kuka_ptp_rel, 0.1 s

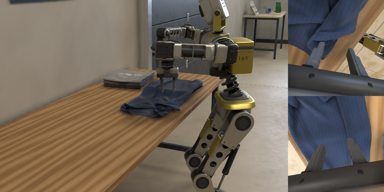R joints 98 79 -91 135 -84 93 -6, 305 -284 980, 1 0 -100, 88 -48 0, 48. L joints 95 13 -100 115 -87 81 0, 298 -5 921, -3 3 -100, -98 20 4, 50. Torso joints 403. Base. Camera 499 1877 1457, -4 -96 -29, -100 4 -1

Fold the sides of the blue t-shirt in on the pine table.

R: PTP_REL {A1 0.06, A2 0.63, A3 0.11, A4 0.29, A5 0.02, A6 0.59, A7 -0.74}
L: PTP_REL {A1 0.22, A2 -1.12, A3 0.47, A4 1.40, A5 -0.44, A6 -0.10, A7 -0.04}
